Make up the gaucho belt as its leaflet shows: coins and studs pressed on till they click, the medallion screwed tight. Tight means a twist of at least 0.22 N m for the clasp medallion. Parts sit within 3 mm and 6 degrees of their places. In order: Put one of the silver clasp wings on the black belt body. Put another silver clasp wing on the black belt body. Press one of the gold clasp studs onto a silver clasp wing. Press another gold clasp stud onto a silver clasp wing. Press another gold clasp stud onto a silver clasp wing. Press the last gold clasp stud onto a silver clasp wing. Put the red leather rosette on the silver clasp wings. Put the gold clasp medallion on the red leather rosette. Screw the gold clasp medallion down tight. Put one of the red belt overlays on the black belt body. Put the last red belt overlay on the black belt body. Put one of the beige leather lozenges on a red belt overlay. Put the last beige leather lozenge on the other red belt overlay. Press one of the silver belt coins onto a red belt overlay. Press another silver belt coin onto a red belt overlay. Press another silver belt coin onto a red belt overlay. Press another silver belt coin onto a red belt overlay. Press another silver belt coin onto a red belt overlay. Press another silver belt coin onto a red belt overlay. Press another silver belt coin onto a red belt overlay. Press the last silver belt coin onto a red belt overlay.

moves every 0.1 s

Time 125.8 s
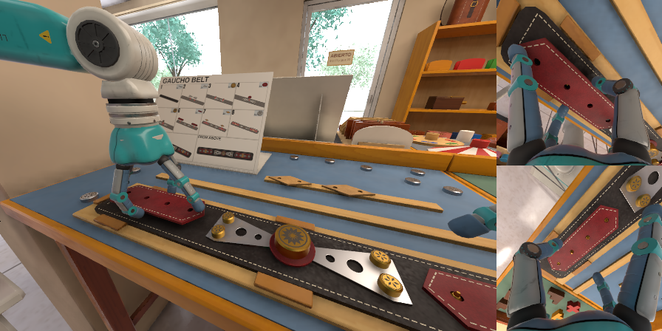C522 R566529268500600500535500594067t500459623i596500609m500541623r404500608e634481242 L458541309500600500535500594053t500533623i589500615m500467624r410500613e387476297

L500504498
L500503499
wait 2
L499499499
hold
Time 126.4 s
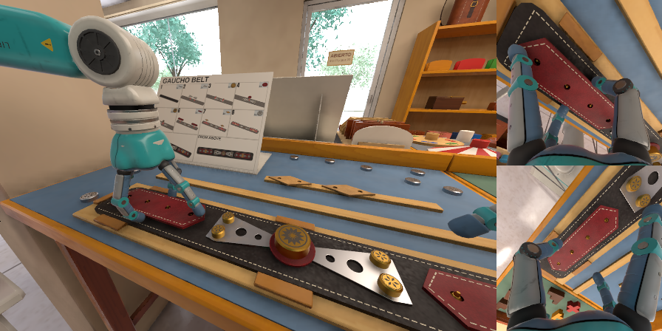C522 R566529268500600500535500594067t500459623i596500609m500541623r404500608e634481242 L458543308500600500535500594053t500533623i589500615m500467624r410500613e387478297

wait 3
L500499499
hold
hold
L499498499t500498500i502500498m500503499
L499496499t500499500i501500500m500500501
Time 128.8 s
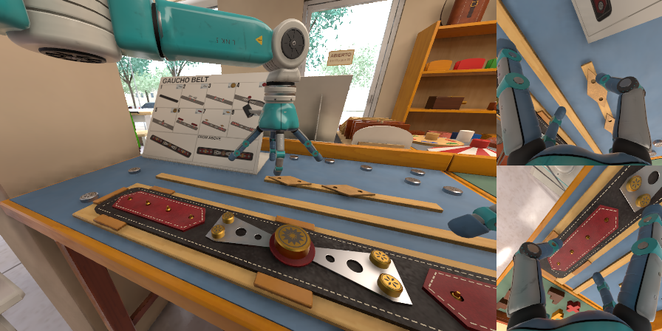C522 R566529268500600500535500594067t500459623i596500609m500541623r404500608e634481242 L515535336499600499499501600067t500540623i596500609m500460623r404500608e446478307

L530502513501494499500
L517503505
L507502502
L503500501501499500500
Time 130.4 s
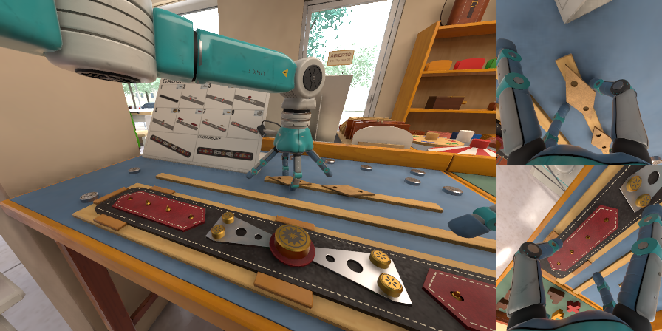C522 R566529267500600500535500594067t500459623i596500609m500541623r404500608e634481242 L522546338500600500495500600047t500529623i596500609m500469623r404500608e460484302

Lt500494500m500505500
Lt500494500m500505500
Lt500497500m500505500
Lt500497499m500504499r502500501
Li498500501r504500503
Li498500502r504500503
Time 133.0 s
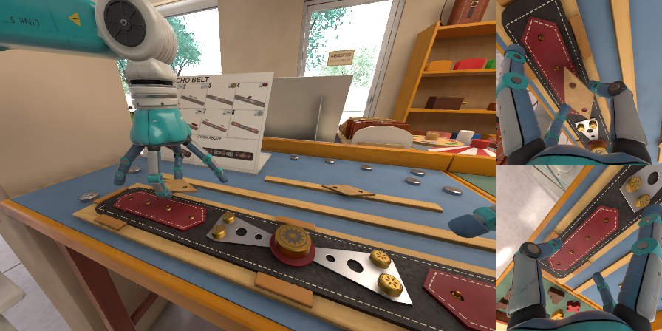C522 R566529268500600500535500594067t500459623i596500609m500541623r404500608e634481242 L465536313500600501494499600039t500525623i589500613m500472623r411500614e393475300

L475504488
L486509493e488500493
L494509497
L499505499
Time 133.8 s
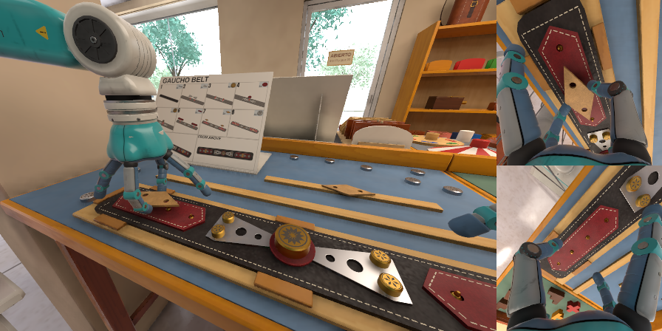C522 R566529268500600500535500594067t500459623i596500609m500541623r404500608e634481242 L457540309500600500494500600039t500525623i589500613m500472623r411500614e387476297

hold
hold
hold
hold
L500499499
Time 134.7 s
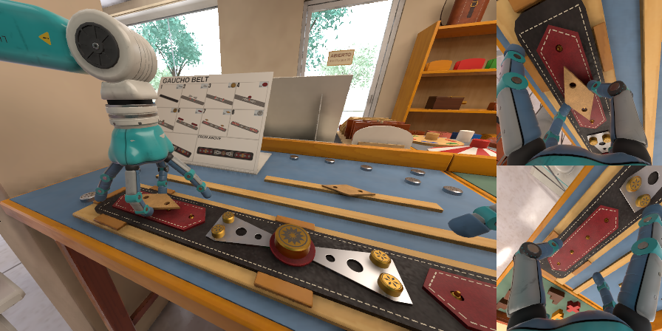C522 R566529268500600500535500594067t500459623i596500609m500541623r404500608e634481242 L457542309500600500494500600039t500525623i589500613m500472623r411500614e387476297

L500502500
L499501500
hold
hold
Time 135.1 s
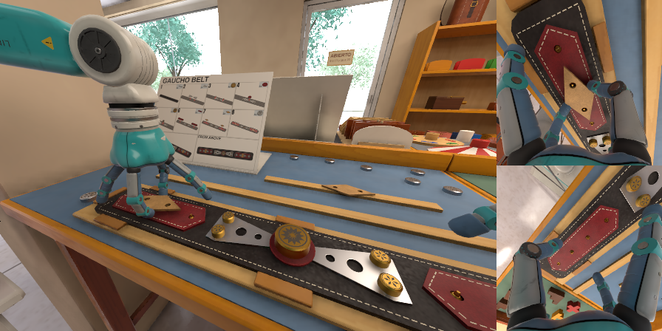C522 R566529268500600500535500594067t500459623i596500609m500541623r404500608e634481242 L458543309500600500494500600039t500525623i589500613m500472623r411500614e387477297

R497499510500498500500t500501500m500499500 L500499499t500499499m500502499
R493500523500495500500 L500497499t500500501m500500501
R490502536500493500500 L500493499t500501500m500498500
R489503545500491500500 L500486499t500503500m500497500
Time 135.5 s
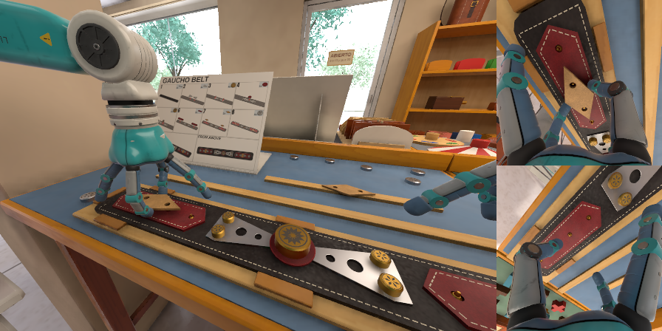C522 R563530279500600500528500596066t500460623i596500609m500540623r404500608e630483248 L457541309500600500494500600042t500526624i589500613m500471624r411500614e387477297

R488502549500490500500 L501479499t500504499m500496499
R488502550501490500500 L501475500t500508500i502500499m500494500r498500499
R488503549501490500500 L500475500i504500497m500496500r496500497
R487503549501490500500 L499476499t500504500i505500496r495500496
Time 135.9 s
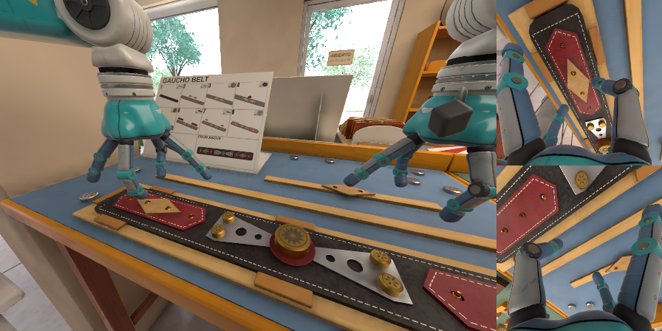C522 R558532301500600499513501599066t500460623i596500609m500540623r404500608e620485260 L458532309500600500494500600054t500533624i591500612m500466623r408500612e387472296

R487502549501490500500 L499485498i504500497r496500497
R488502549501490500500 L500493499r497500497
R489502545501491500500 Li503500498r498500498
R491502538501492500500
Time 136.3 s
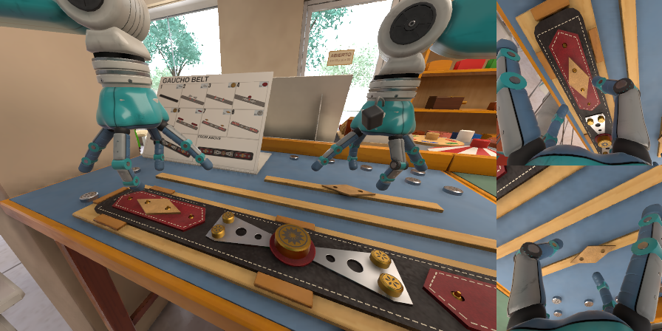C522 R553533319500600499500501600066t500460623i596500609m500540623r404500608e607485270 L458529309500600500494500600054t500534623i595500609m500466623r405500609e387470296

R494505525501495500500
R498507513501497499500
R500506505
R500502502
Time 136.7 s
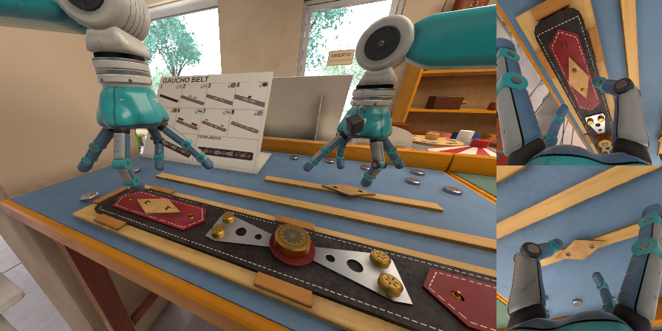C522 R552536327501600500495500600066t500460623i596500609m500540623r404500608e601486274 L458529309500600500494500600054t500534623i597500608m500466623r404500608e387470296

R500500500
hold
hold
hold
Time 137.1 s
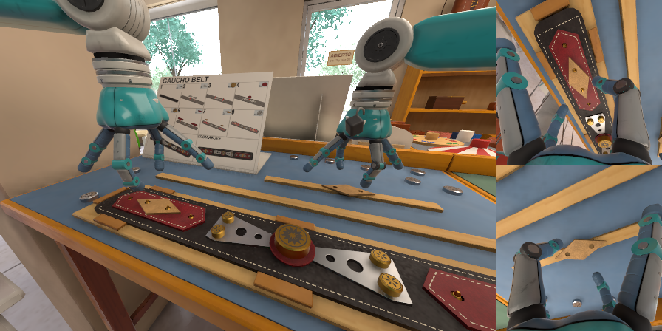C522 R552537327501600500495500600066t500460623i596500609m500540623r404500608e601486274 L458529309500600500494500600054t500534623i597500608m500466623r404500608e387470296

R500508499500500501500t500505500m500496500
R501518499500501501500m500495500
R500520499t500506500m500495500e500508498
R499514499t500506500m500495500
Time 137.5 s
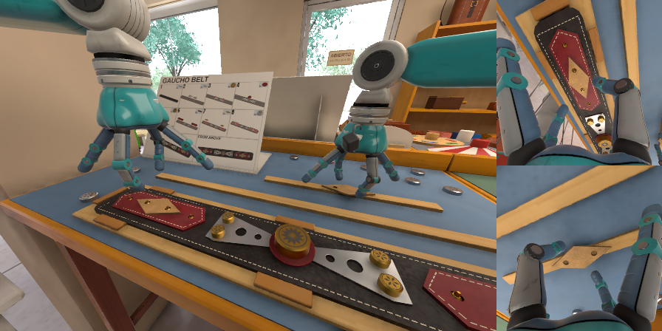C522 R552543327500600500496500600058t500465624i596500609m500536623r404500608e601489273 L458529309500600500494500600054t500534623i597500608m500466623r404500608e387470296

R499508499t500506500m500495500
R499504499t500506500m500495500
Rt500506500m500495500
Rt500506500m500495500
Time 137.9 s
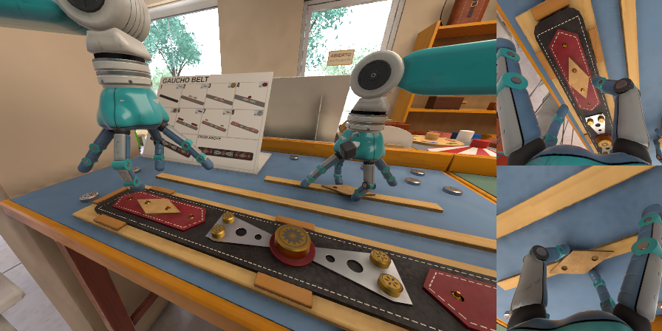C522 R552546327500600500496500600045t500472624i596500609m500531623r404500608e600491273 L458529309500600500494500600054t500534623i597500608m500466623r404500608e387470296

Rt500506500m500495500
Rt500506500m500495500
Rt500502499m500498499
Rt500503498i498500502m500496498r503500502
Rt500502498i496500503r504500503
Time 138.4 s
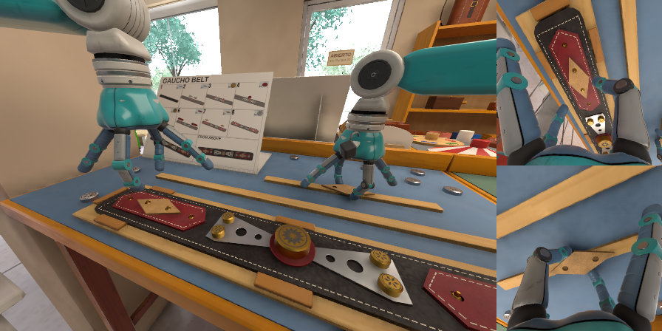C522 R552546327500600500496500600039t500476624i596500609m500529623r404500609e600490273 L458529309500600500494500600054t500534623i597500608m500466623r404500608e387470296

Ri495500504m500496499r504500504
R500497499
R500491500i498500502r503500502
R500484500r501500501
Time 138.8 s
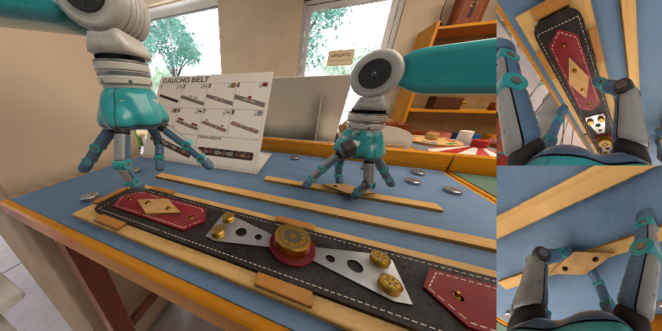C522 R552545327500600500496500600039t500476623i591500612m500529623r408500612e600490273 L458529309500600500494500600054t500534623i597500608m500466623r404500608e387470296

R501477499
R503475495r501500501
R504479487r501500500
R504487477i501500499r499500499
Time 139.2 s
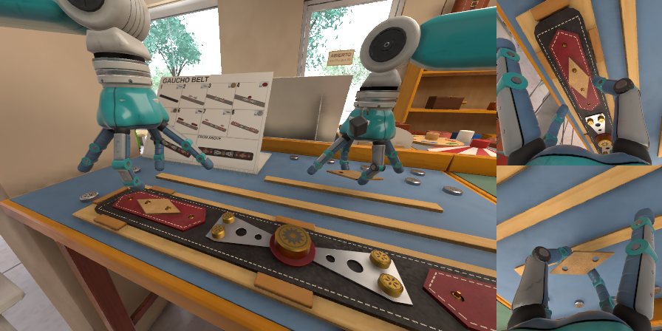C522 R553536325500600500496500600039t500476623i591500613m500529623r409500613e603486272 L458529309500600500494500600054t500534623i597500608m500466623r404500608e387470296

R507494464r499500499
R510497455r501500501
R512498449i499500501
R512498447e532499473
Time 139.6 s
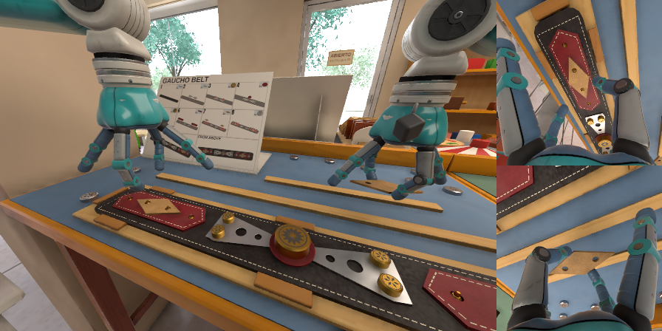C522 R557535307500600501496499600039t500476623i592500612m500528623r409500613e615487264 L458529309500600500494500600054t500534623i597500608m500466623r404500608e387470296

R512500447e529498473
R511501448i501500499e526499473
R511500447e524498472
R511498449
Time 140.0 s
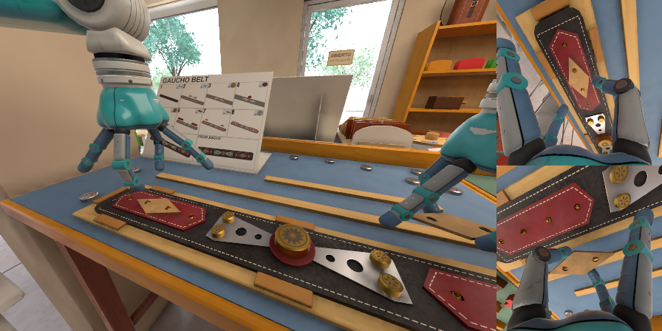C522 R562536285500600501496499600039t500476623i590500614m500528623r410500614e627486252 L458529309500600500494500600054t500534623i597500608m500466623r404500608e387470296

R509499454
R507502461
R505506474
R503510485
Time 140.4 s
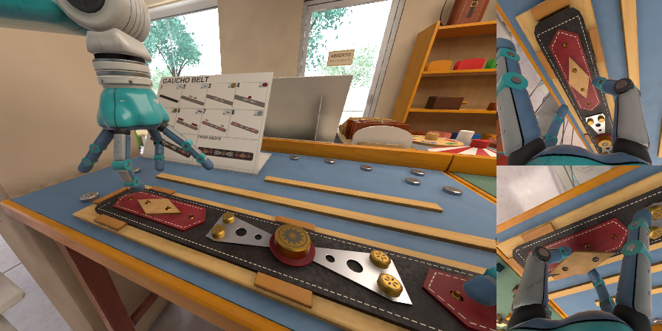C522 R565537270500600501496499600039t500476623i590500614m500528623r410500614e633485243 L458529309500600500494500600054t500534623i597500608m500466623r404500608e387470296

R502509493
R501506497
R501503499
R501501500
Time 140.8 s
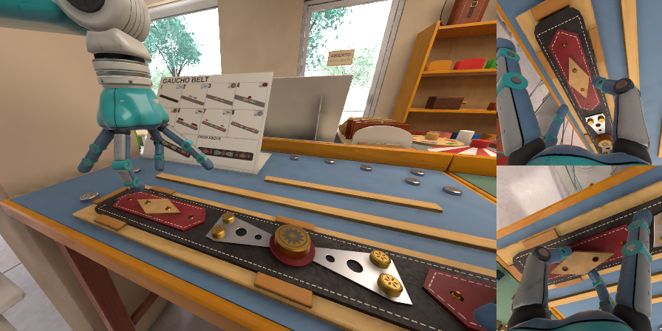C522 R566541267500600500496500600039t500476623i590500614m500528623r410500614e634487241 L458529309500600500494500600054t500534623i597500608m500466623r404500608e387470296

R501500500
R500499500
hold
hold
hold
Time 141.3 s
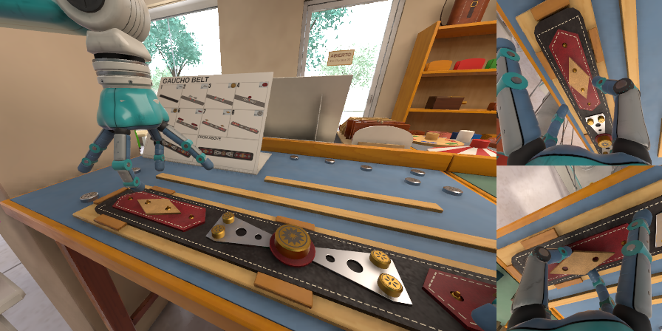C522 R566541267500600500496500600039t500476623i590500614m500528623r410500614e634487241 L458529309500600500494500600054t500534623i597500608m500466623r404500608e387470296

R500499499500499500500
hold
R500500499
R500501499
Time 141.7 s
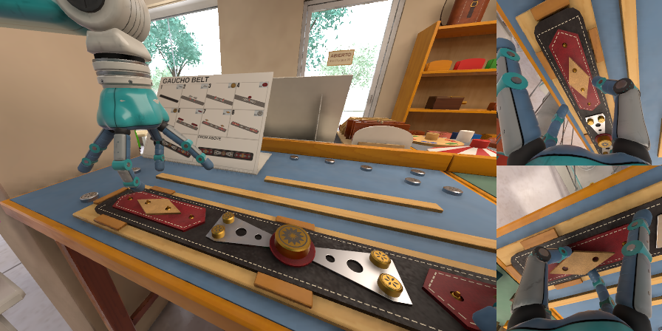C522 R566542267500600500495500600039t500476623i590500614m500528623r410500614e634487241 L458529309500600500494500600054t500534623i597500608m500466623r404500608e387470296

R499502499
R499502500
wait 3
Rt500501500i502500499m500498500
Rt500500501i501500500m500499500
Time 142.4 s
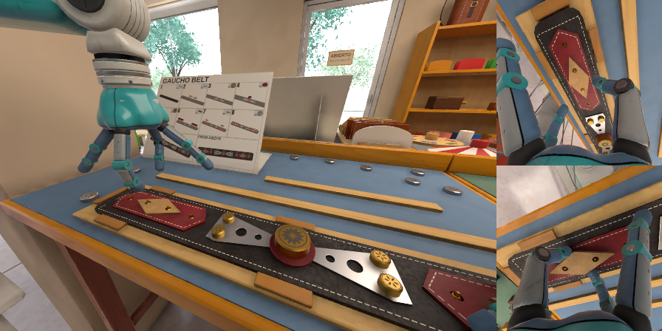C522 R566543267500600500495500600039t500476623i590500614m500528623r410500614e634488241 L458529309500600500494500600054t500534623i597500608m500466623r404500608e387470296

R500498499t500498500m500502500
Rt500497500m500503500
Rt500496500m500504500
Rt500492500i502500498m500505500r498500499
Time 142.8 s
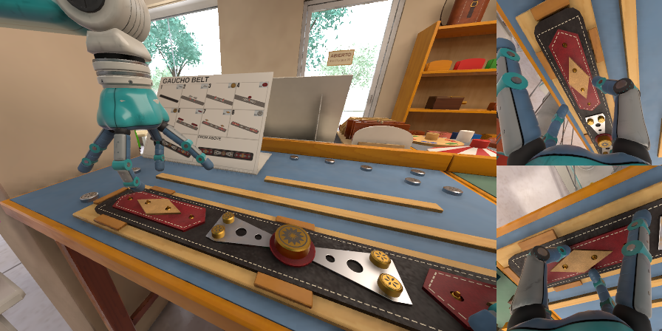C522 R566543267500600500495500600044t500473623i589500615m500531623r410500614e634488241 L458529309500600500494500600054t500534623i597500608m500466623r404500608e387470296

Ri505500496m500503500r496500497
Ri504500497r495500496
hold
Ri504500497r497500497
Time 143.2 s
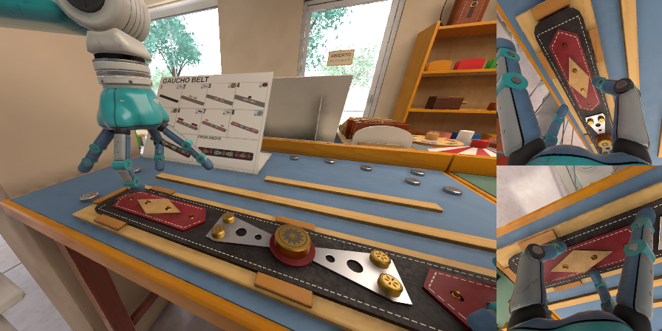C522 R566543267500600500495500600054t500466623i592500613m500534623r407500611e634488241 L458529309500600500494500600054t500534623i597500608m500466623r404500608e387470296

R500495499i504500497r498500498
R500489499r498500498
R500482499i503500497r497500497
R501476499
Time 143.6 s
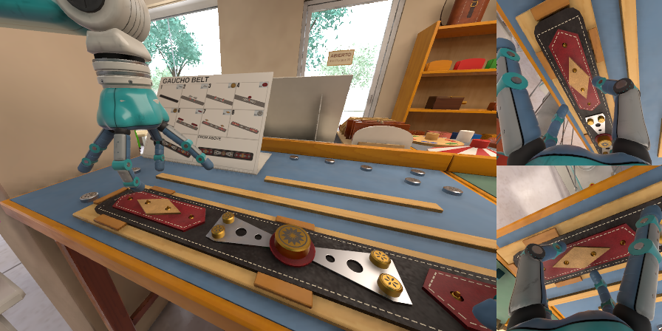C522 R566540267500600500495500600054t500466623i595500610m500534623r406500611e634486241 L458529309500600500494500600054t500534623i597500608m500466623r404500608e387470296

R501473499
R500474499r498500498
R500481499
R500490500
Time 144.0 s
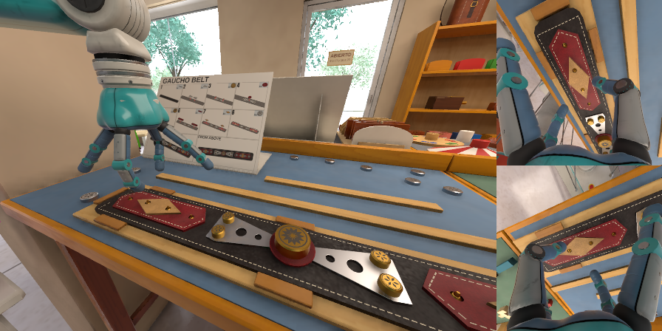C522 R566530267500600500495500600054t500466623i596500608m500534623r406500611e634480242 L458529309500600500494500600054t500534623i597500608m500466623r404500608e387470296

Rr498500498
hold
R500498499
Rr498500498 B501500504
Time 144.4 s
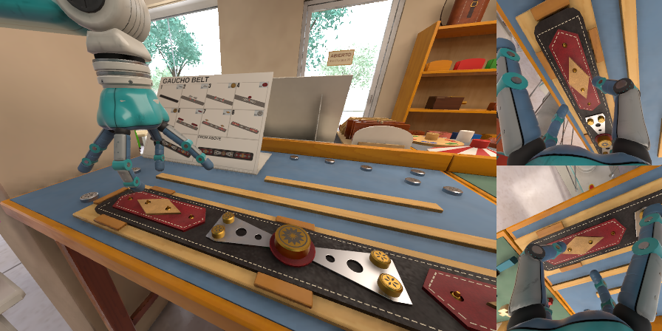C522 R567529267500600500495500600054t500466623i596500608m500534623r407500612e634480242 L458529309500600500494500600054t500534623i597500608m500466623r404500608e387470296

B504500516
Rr498500498 B508500534
R499499501r498500498 L498499500 B512501550
Rr498500498 B515503560
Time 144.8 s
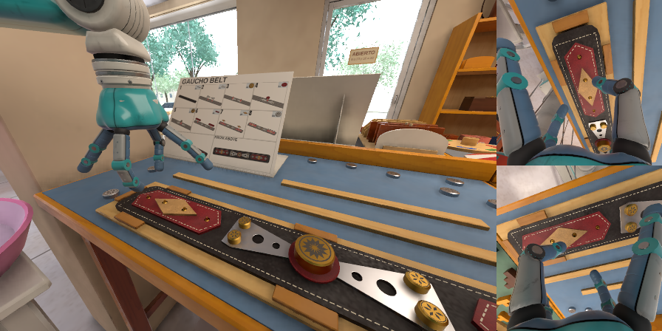C522 R566529267500600500495500600054t500466623i596500608m500534623r409500613e634480242 L457529309500600500494500600054t500534623i597500608m500466623r404500608e387470296

R499499501 L499499500 B516504565
B516506561
B516508550
B513511533
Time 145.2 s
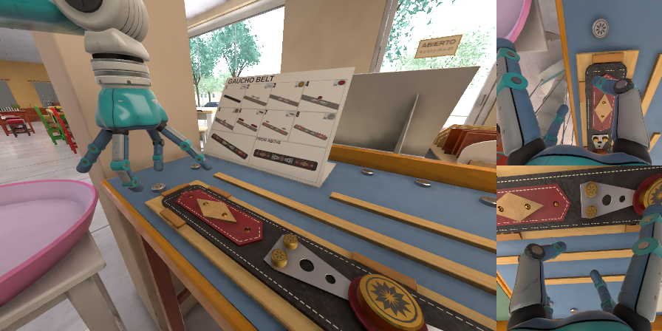C522 R566529267500600500495500600054t500466623i596500608m500534623r410500614e634480242 L457529309500600500494500600054t500534623i597500608m500466623r404500608e386470296

B509512517
R501498497 L501498498 B505513506
L501497497
R500498498
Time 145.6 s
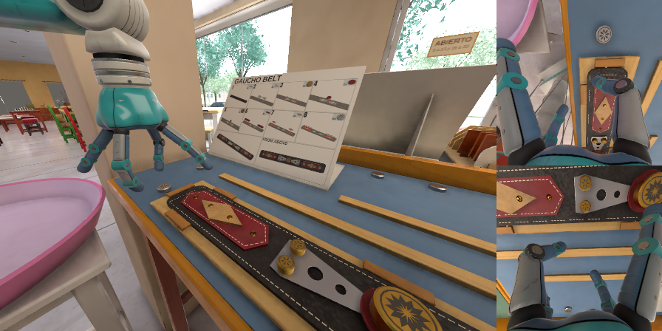C522 R566529267500600500495500600054t500466623i596500608m500534623r410500614e634480242 L458529309500600500494500600054t500534623i597500608m500466623r404500608e387470296

hold
hold
hold
Rr492500493 B500500500
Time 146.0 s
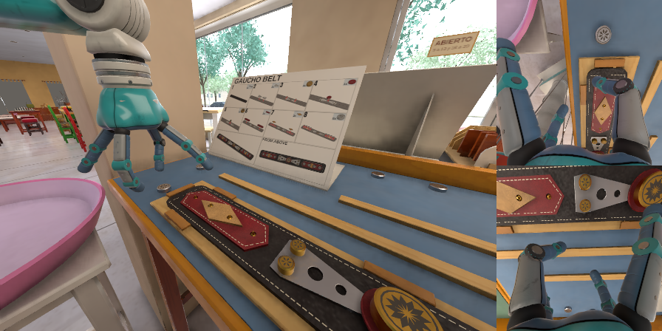C522 R567529267500600500495500600054t500466623i596500608m500534623r410500614e634480242 L458529309500600500494500600054t500534623i597500608m500466623r404500608e387470296

Rt500496501i498500502m500504501r495500495
Rt500485503i491500507m500515503r502500501
Rt500471502i483500512m500529502r514500509
Rt500466499i479500513m500533500r518500511
